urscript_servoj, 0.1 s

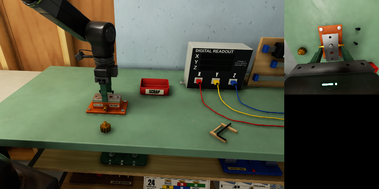R joints 7 28 98 0 53 -115, 469 -114 64, 0 0 -100, 95 31 0, 61. Torso joints 439. Camera -69 -455 415, 82 30 -49, 35 -94 2
servoj([0.1182, 0.4900, 1.7179, -0.0003, 0.9312, -2.0026])
rq_move(113)
set_torso([0.439])

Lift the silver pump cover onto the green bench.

servoj([0.1183, 0.5012, 1.7256, -0.0001, 0.9125, -2.0033])
